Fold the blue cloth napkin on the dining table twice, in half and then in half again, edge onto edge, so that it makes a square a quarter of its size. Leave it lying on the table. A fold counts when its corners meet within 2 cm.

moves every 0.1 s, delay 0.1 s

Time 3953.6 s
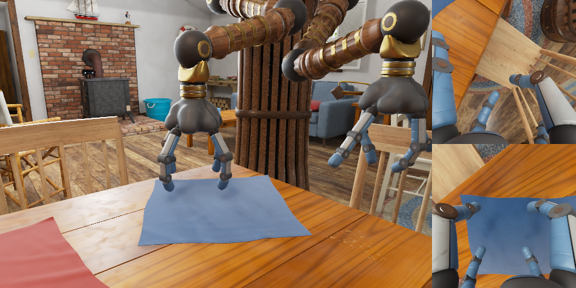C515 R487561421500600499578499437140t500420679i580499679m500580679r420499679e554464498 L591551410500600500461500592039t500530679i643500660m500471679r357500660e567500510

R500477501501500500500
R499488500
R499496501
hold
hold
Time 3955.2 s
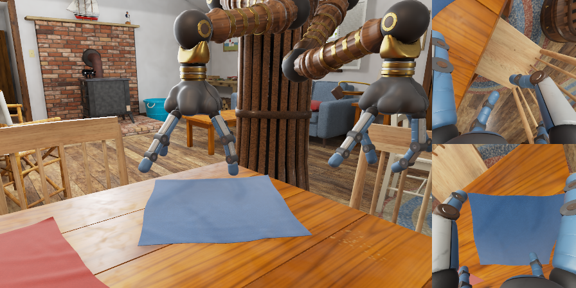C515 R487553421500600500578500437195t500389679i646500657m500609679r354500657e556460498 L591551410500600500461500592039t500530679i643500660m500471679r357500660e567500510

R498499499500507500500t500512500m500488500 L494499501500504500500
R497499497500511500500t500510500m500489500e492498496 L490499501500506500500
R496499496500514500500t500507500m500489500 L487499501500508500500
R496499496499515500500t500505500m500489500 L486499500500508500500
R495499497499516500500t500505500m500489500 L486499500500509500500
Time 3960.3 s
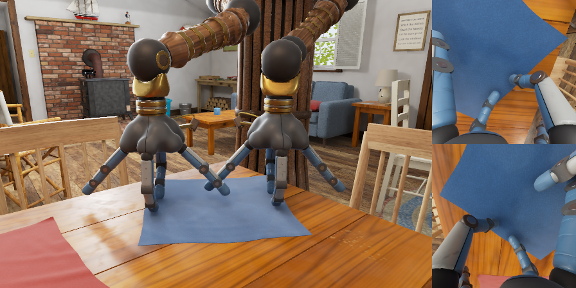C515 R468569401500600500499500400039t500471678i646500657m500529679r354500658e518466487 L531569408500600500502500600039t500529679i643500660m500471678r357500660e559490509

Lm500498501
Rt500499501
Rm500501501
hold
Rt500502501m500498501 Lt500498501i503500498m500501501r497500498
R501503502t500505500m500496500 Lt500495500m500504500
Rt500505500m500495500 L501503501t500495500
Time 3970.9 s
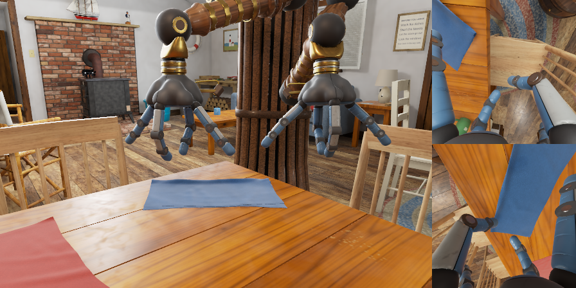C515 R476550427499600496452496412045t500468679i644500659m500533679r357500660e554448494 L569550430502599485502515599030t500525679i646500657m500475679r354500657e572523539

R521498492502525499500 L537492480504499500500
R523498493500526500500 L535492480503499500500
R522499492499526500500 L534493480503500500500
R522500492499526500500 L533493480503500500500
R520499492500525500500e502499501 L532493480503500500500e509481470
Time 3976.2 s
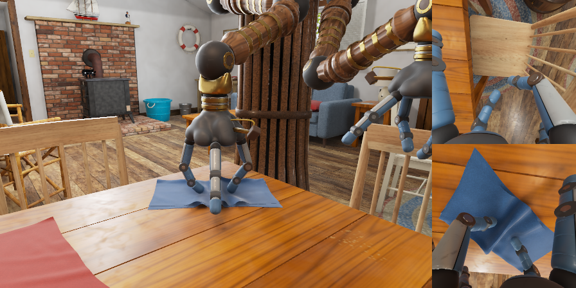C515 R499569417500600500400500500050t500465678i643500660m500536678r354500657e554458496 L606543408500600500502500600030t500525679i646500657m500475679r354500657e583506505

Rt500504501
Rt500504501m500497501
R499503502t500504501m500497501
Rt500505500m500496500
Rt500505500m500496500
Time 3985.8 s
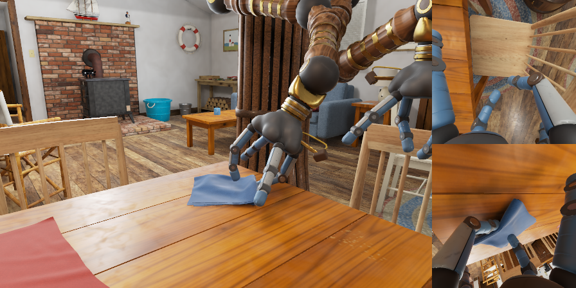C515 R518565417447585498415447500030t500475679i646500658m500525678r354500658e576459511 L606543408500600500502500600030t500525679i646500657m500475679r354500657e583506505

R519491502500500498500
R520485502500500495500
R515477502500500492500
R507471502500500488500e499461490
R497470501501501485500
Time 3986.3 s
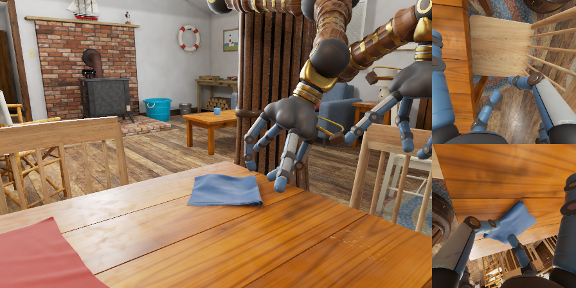C515 R527557418455589498411455500030t500475679i646500658m500525678r354500658e580452513 L606543408500600500502500600030t500525679i646500657m500475679r354500657e583506505

R488473500501501485500
R477479500501500486500
R466485500500500486500e467468475
R460489500500501487500e461472474
R459489500501501488500e456479473
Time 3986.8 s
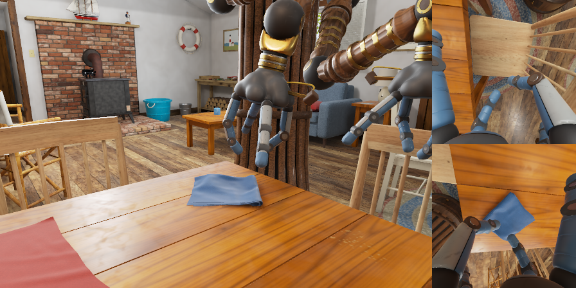C515 R517546417480598499402480500030t500475679i646500658m500525678r354500658e571429504 L606543408500600500502500600030t500525679i646500657m500475679r354500657e583506505

R462490501501500489500e457484476
R467491501500500490500e462491480
R475493501500500492500e474501487
R483494501500500495500e483506491
R490497501500500497500e488508493
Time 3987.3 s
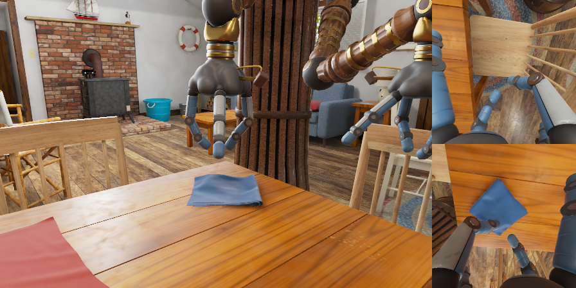C515 R500542417498600500400498499030t500475679i646500658m500525678r354500658e553419494 L606543408500600500502500600030t500525679i646500657m500475679r354500657e583506505

hold
hold
hold
hold
R492495506t500494500m500506500
R482490511t500488500m500512500
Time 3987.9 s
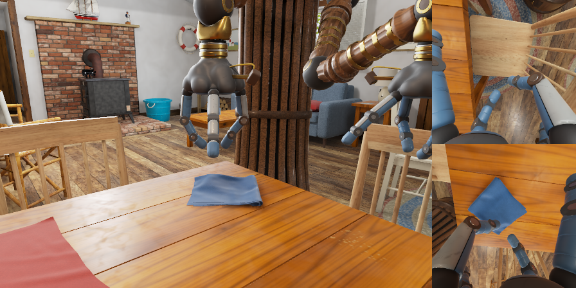C515 R498542417500600500400500500030t500475679i646500658m500525678r354500658e551420493 L606543408500600500502500600030t500525679i646500657m500475679r354500657e583506505

R472484516t500486500m500514501e488490496
R465480520e484484496
R462479522t500496500e483484496
R463479521e483487496
R469482518e484490496
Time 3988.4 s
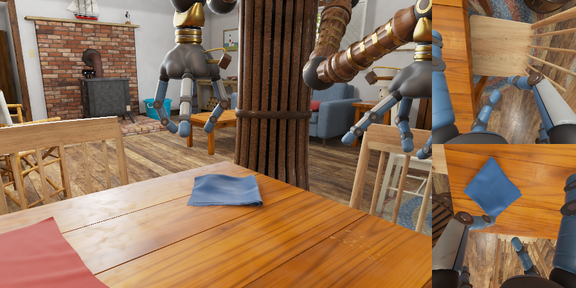C515 R483533425500600499400500500059t500460679i646500658m500539679r354500658e546411492 L606543408500600500502500600030t500525679i646500657m500475679r354500657e583506505

R475486515
R482490511
R488493508
R494495504
hold
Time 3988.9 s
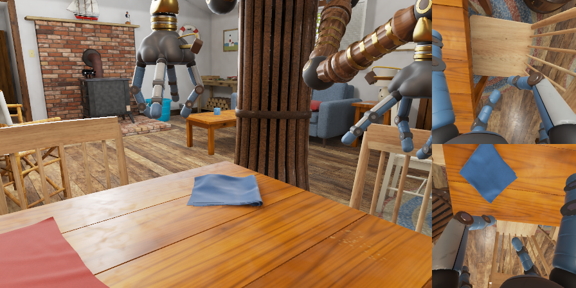C515 R470526432500600499400500500060t500460679i646500658m500540679r354500658e541405491 L606543408500600500502500600030t500525679i646500657m500475679r354500657e583506505

hold
hold
hold
hold
hold
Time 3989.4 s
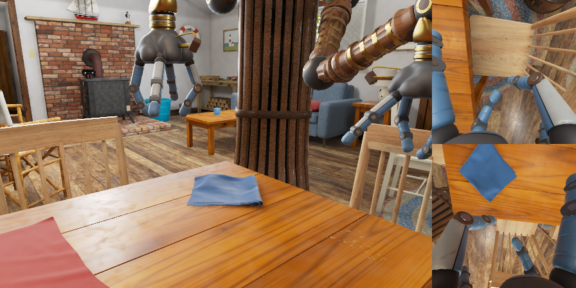C515 R470526432500600500400500500060t500460679i646500658m500540679r354500658e541405491 L606543408500600500502500600030t500525679i646500657m500475679r354500657e583506505

hold
hold
hold
hold
hold
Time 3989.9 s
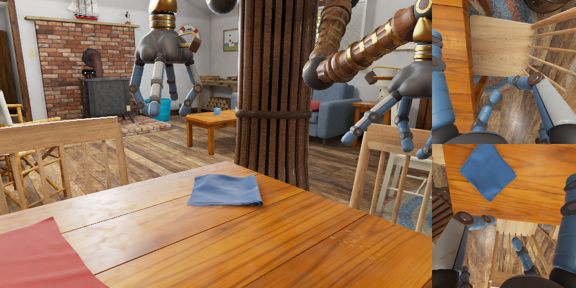C515 R470526432500600500400500500060t500460679i646500658m500540679r354500658e541405491 L606543408500600500502500600030t500525679i646500657m500475679r354500657e583506505

done
